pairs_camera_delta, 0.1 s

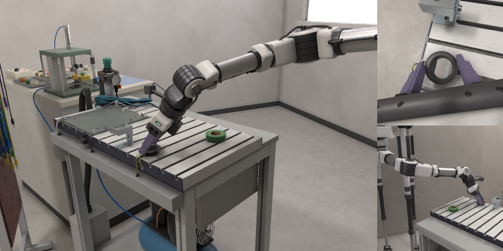R -110 54 910, -50 73 46, 32 -34 88, 59. Camera 1172, -3 -94 -34

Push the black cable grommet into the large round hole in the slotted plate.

position x=+1 y=+4 z=+2 rotation rx=+0.6 ry=-0.7 rz=+1.9 grip=-11
